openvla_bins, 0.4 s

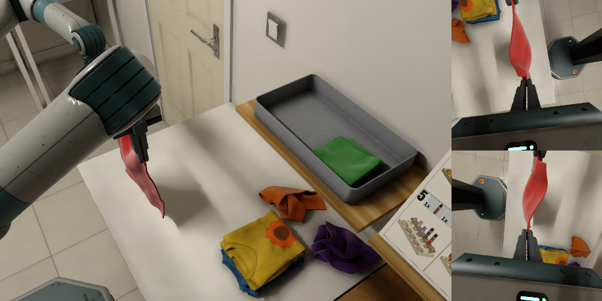R -226 17 1074, 0 69 73, 84 -39 37, 4. L -333 -87 1212, 13 81 56, -86 38 -34, 5. Base. Camera 1115, 0 -69 -73

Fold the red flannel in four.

129 131 128 128 128 128 11 126 128 132 128 128 128 14 128 128 128
